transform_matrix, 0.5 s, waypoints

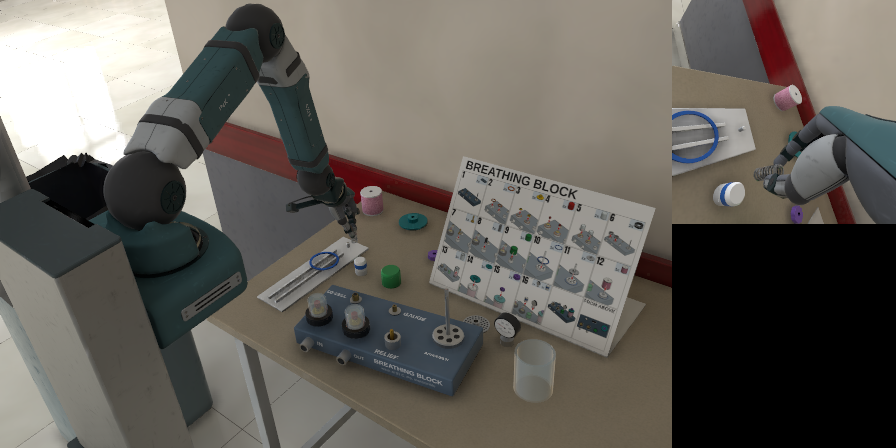R 597 119 117, 12 -21 -97, 87 50 0, 5, tips 15 31 124, 16 58 125, 7 45 65. Base. Camera -354 -816 996, 58 61 -54, 66 -74 -12
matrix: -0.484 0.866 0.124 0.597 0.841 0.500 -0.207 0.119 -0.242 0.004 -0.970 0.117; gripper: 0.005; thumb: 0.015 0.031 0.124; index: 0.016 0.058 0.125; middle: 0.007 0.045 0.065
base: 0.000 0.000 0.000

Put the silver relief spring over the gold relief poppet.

matrix: -0.206 0.977 0.050 0.494 0.947 0.212 -0.240 -0.039 -0.245 -0.003 -0.969 0.142; gripper: 0.000; thumb: 0.016 0.038 0.122; index: 0.017 0.053 0.124
